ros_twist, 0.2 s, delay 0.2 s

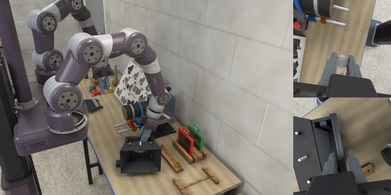R 381 -125 150, -29 12 -95, 38 93 0, 26. L 322 234 243, 1 -34 -94, -100 -3 0, 23. Base. Camera -12 -923 823, 40 79 -47, 89 -45 1

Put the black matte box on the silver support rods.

right_twist: {linear: {x: 0.000, y: 0.000, z: 0.000}, angular: {x: 0.00, y: 0.01, z: 0.04}}
right_gripper: {position: 0.000}
left_twist: {linear: {x: 0.000, y: 0.000, z: 0.000}, angular: {x: 0.00, y: 0.00, z: 0.00}}
left_gripper: {position: 0.015}
cmd_vel: {linear: {x: 0.000, y: 0.000}, angular: {z: 0.00}}
